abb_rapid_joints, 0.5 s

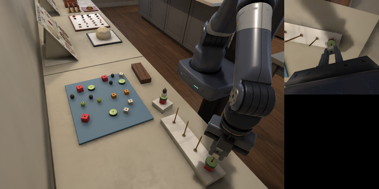R joints -53 48 75 0 57 24, 373 414 121, 0 0 -100, -48 88 0, 20. Torso joints 530. Base. Camera 714 554 590, -35 -66 -66, -90 43 5
MoveAbsJ [-52.8,47.9,74.7,0.0,57.2,24.2], vmax, fine, tool0;
g_MoveTo 19.6;
Set_torso [530.0];
Set_base [0.0,0.0,0.0];

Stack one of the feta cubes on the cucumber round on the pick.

MoveAbsJ [-52.9,49.3,75.0,0.0,55.6,24.3], vmax, fine, tool0;
g_MoveTo 16.7;
